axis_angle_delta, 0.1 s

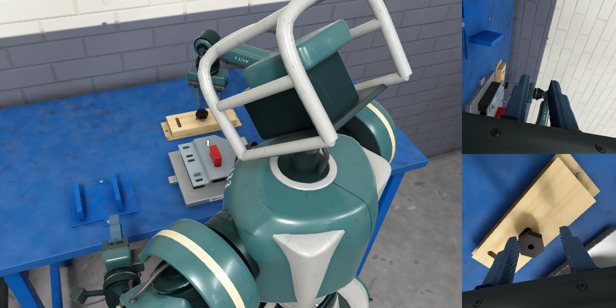R 560 -350 83, 0 0 -100, -89 -45 0, 52. L 345 160 163, 83 -55 1, -1 0 100, 24. Base. Camera -186 436 920, 46 -55 -70, -75 -66 3

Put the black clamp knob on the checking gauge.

right position: 0.6 2.1 -1.4; rotation: 0.11 -0.21 -0.97 2.1
base: 0.0 0.0 0.0
